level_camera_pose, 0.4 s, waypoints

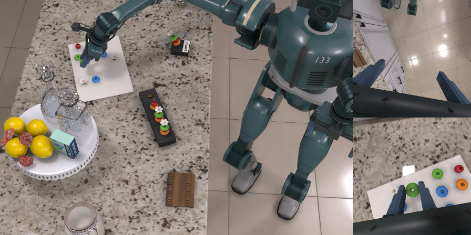R -334 1456 1248, -50 86 -5, -10 0 100, 28. L 410 1173 726, 0 100 0, 84 0 -54, 110. Base. Camera 1526, 0 83 56, 100 0 0
R417864562450586495490500600028 L602793432500600500584500446110 B500500500

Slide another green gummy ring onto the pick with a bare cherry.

R446850541454587481463500593018 L602793431
